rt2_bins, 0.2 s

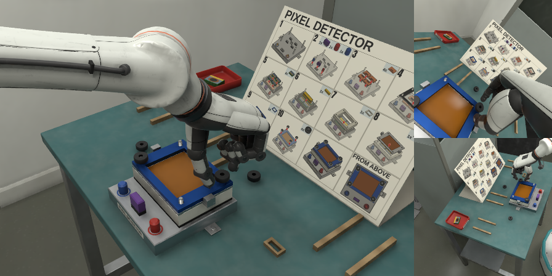R 541 -146 102, 0 -2 -100, 99 -13 0, 22, tips 21 36 176, 21 97 178, 9 62 105, -14 57 94, -30 55 84. Base. Camera 68 -517 611, 61 52 -59, 64 -77 -2

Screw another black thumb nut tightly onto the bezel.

0 129 128 128 128 128 165 215 128 128 128 128 128 128 128 128 128 128 128 128 128 128 128 128 128 128
